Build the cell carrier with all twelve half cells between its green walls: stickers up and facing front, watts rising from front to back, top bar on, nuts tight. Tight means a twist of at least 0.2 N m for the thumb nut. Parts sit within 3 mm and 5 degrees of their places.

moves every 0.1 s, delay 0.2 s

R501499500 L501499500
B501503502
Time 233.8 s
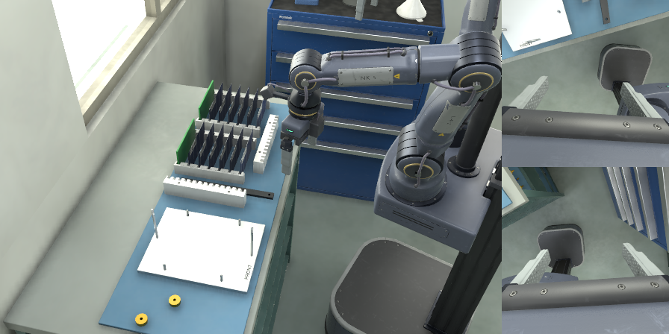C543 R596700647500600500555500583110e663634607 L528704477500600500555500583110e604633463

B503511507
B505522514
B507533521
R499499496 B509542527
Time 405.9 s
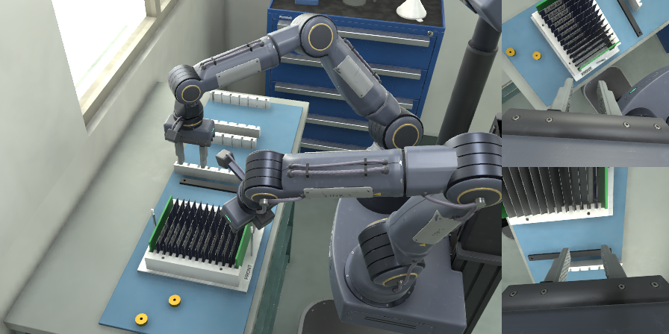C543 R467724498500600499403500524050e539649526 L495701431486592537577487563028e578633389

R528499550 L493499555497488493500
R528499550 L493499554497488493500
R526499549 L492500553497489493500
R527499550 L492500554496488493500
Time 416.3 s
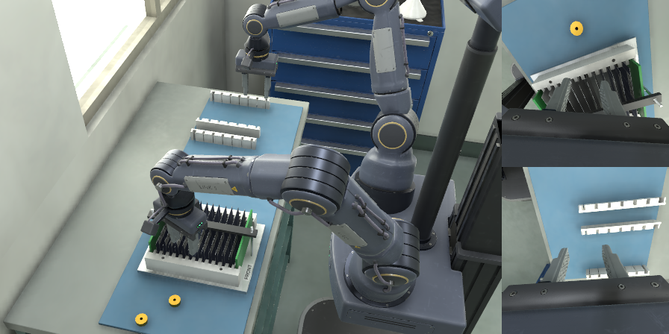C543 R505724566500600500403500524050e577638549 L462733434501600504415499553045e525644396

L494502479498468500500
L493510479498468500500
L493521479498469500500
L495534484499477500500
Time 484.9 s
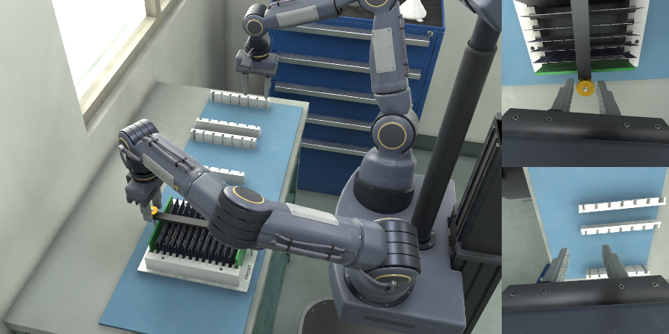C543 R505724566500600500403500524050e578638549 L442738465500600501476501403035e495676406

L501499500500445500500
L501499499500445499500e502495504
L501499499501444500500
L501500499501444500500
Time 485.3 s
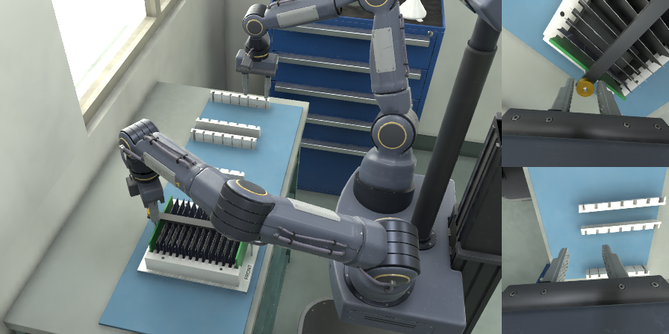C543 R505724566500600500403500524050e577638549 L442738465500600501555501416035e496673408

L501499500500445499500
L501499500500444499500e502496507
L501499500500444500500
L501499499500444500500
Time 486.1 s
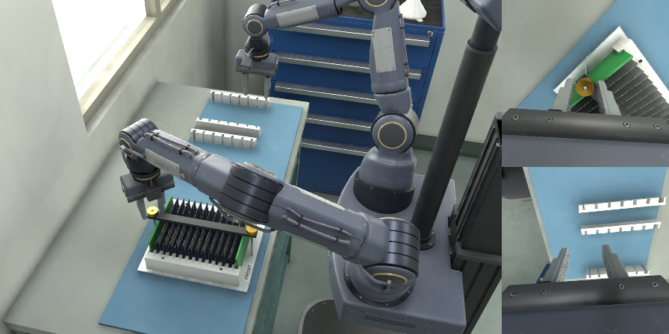C543 R505724566500600500403500524050e577638549 L442738465500600501578500563035e500666413

L501499500500444500500
L501499500500444500500
L501500499501445500500
L501499499501445500500e503497506
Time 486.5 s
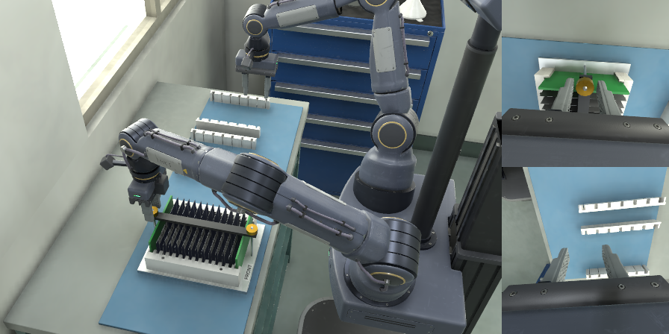C543 R505724566500600500403500524050e577638549 L442738465499600500505500600035e502663416

L501499499500448499500
L501499499500467499500
L501499500500488500500
hold
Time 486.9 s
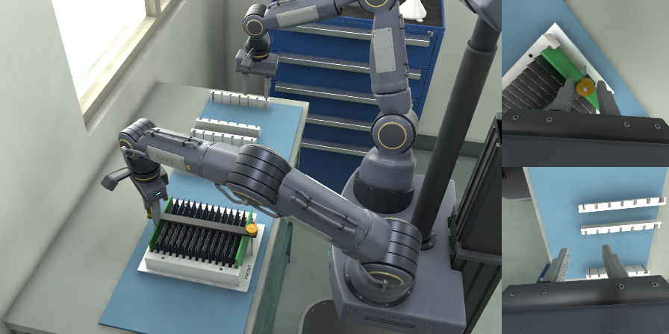C543 R505724566500600500403500524050e578638549 L442738465500600501440500580035e503662418

L501500499501500500466
L501500499
hold
hold
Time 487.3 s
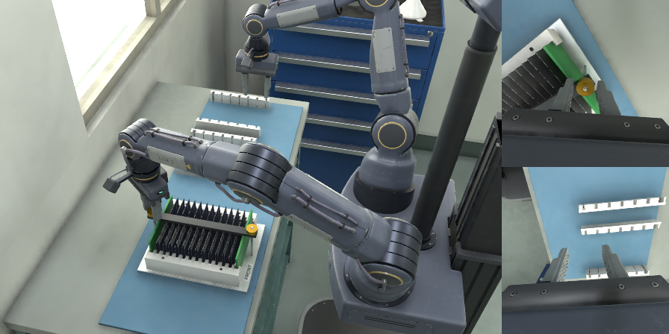C543 R505724566500600500403500524050e578638549 L442738465500600501438499579027e503661418

hold
hold
L502499500500523501500
L502499500499545501500
L502499500499553501500
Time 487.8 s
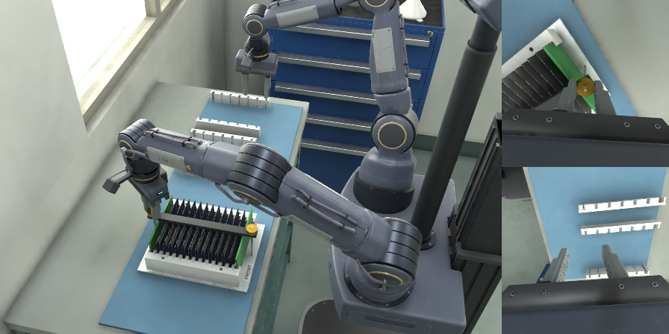C543 R505724566500600500403500524050e578638549 L441738465500600501449499586026e503662418

L502499500500554500500
L502499499500553500500e492510491
L502499499500555500500
L502499499499555500500
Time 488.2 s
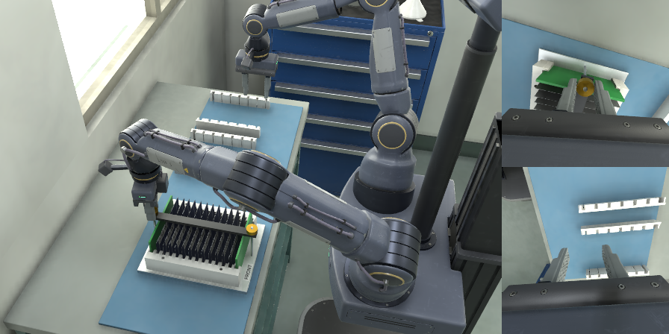C543 R505724566500600500403500524050e578638549 L441738465499600501525499597026e501664414

L502499499499553501500
L501499499500553501500
L501499499500554500500
L501499499499553501500
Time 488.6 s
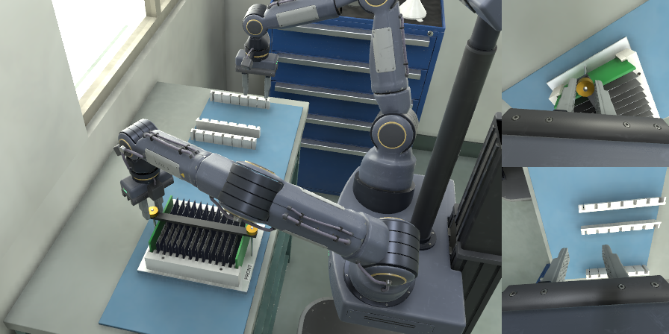C543 R505724566500600500403500524050e578638549 L442738465500600501587500549026e499667412

L501499499500552501500e494510494
L501499499500553501500
L501499499500554501500
L501499499500554501500
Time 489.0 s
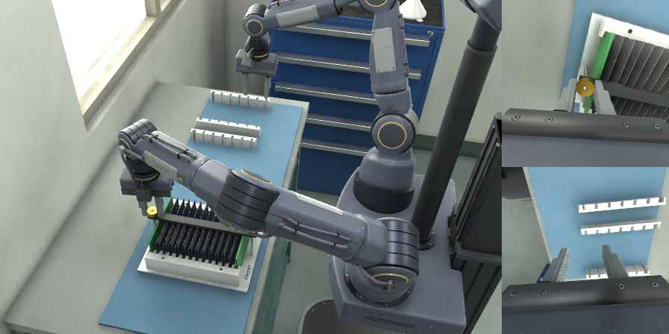C543 R505724566500600500403500524050e578638549 L442738465500600501596500472026e497670409

L501499499500551501500
L502499500500533501500
L502499500500512500500
hold
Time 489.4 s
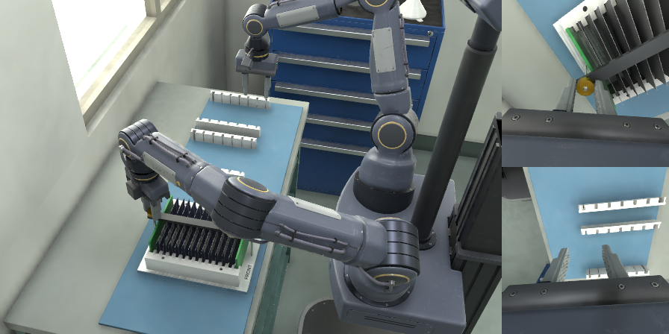C543 R505724566500600500403500524050e578638549 L442738465500600501558501419026e497672408

hold
L501499499500514500500e497506498
L501499499500527501500
L501499499500521501500
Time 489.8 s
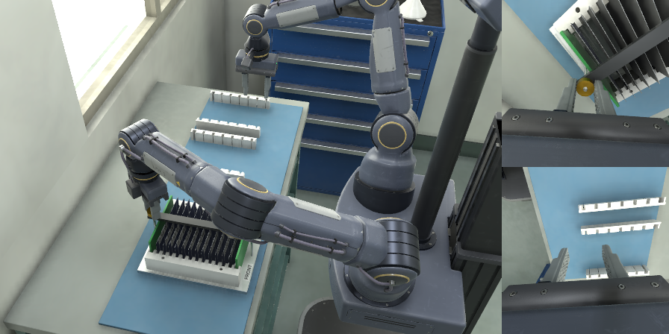C543 R505724566500600500403500524050e578638549 L442738465500600501550501414026e496673408

L501499499500508500500
hold
hold
hold
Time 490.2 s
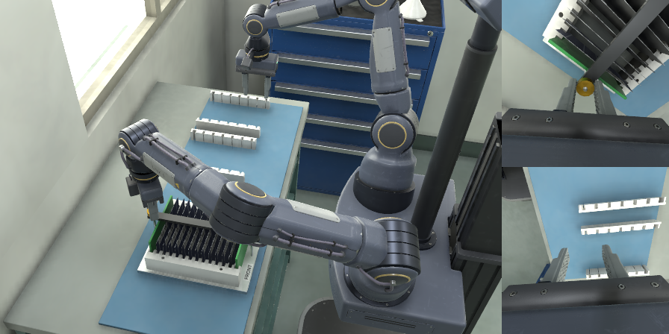C543 R505724566500600500403500524050e577638549 L442738465500600501534501406026e496674407

hold
hold
hold
hold
L501499499500500500510
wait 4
L501499499
hold
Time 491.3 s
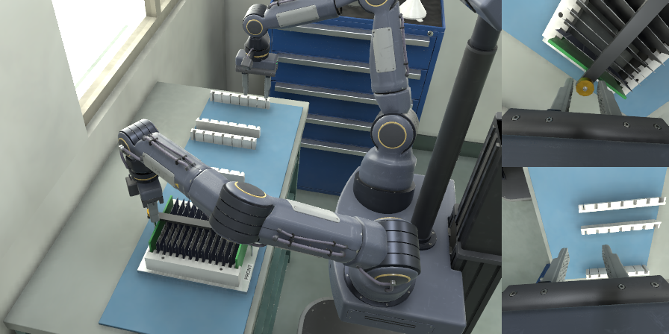C543 R505724566500600500403500524050e577638549 L442738464500600501534501406036e496674407

hold
L501492500
L502484499
L504479499500496501500
L509480498500490500500
L519484496500479500500
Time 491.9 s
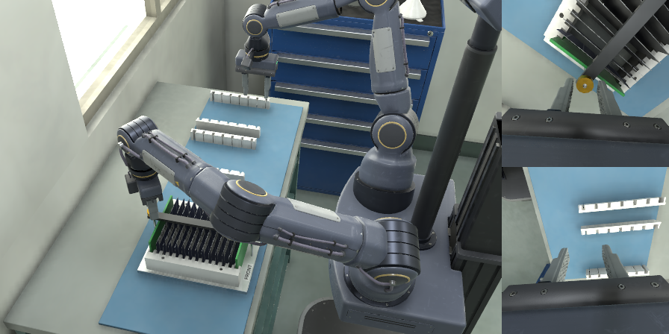C543 R505724566500600500403500524050e577638549 L442734464500600501534501406036e497671407

L527489493500468500503
L533493492500462500500
L534495492500460499500e519480485
L533497492500460499500e519482487
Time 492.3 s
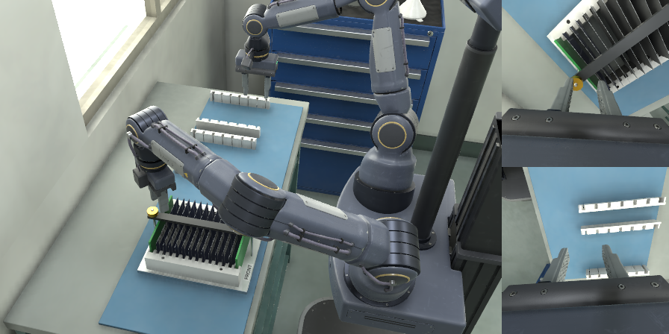C543 R505724566500600500403500524050e577638549 L450728462499600501566501425036e504662402

L532499492500461499500
L534499492500460499500
L534499492500460499500
L533499493500461500500
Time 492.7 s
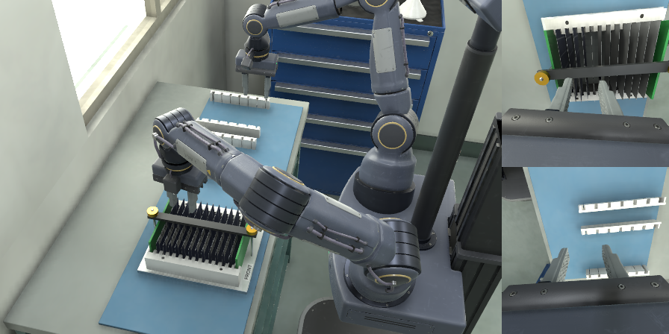C543 R505724566500600500403500524050e577638549 L465727459500600500597500475039e513653397

L533499493500461500500
L533499492501460499500
L534500492501459499500
L534501492500460499500
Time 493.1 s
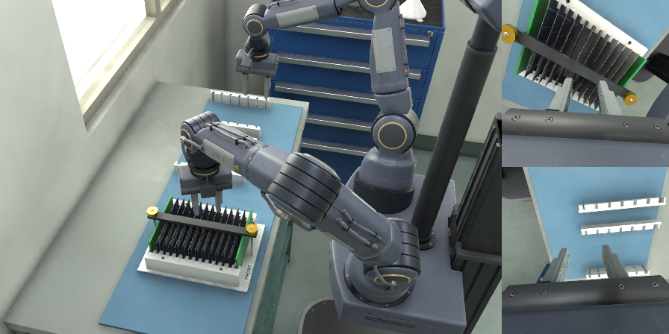C543 R505724566500600500403500524050e577638549 L479727456499600500594501533039e525644395

L534502492500460500500
L532504493500461500500
L530507493500464499500
L522509495500474499500
